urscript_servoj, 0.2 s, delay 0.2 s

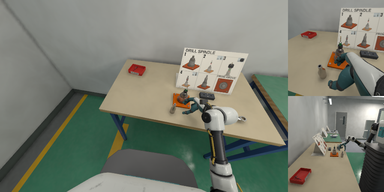R joints 0 19 124 35 -74 35, 454 -194 82, 10 57 -81, 99 -16 0, 59, tips 15 10 124, 23 84 125, 6 84 125, -10 40 66, -21 39 60. Torso joints 391. Base. Camera 74 7 628, 62 9 -78, 14 -99 0
servoj([0.0080, 0.3262, 2.1649, 0.6073, -1.2849, 0.6190])
rq_move(97)
set_thumb([0.015, 0.010, 0.124])
set_index([0.023, 0.084, 0.125])
set_middle([0.006, 0.084, 0.125])
set_ring([-0.010, 0.040, 0.066])
set_little([-0.021, 0.039, 0.060])
set_torso([0.391])
set_base([0.000, 0.000, 0.0000])

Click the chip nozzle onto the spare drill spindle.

servoj([0.0070, 0.2779, 2.1686, 0.5973, -1.2883, 0.6186])
rq_move(96)
set_index([0.023, 0.085, 0.125])
set_middle([0.007, 0.084, 0.125])
set_ring([-0.010, 0.040, 0.067])
set_base([0.000, 0.000, -0.0002])
